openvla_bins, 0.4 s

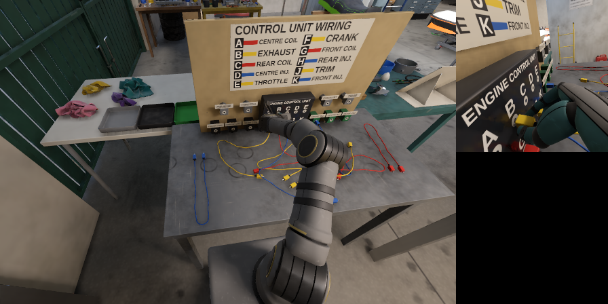R 250 -176 905, -7 -24 97, 100 -7 6, 6, tips 13 26 104, 14 53 105, 5 36 61. Base. Head -8 49. Camera 705, 0 -66 -75

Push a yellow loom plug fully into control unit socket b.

127 127 129 128 128 128 0 129 146 121 130 111 121 128 128 125 128 128 128 128 128
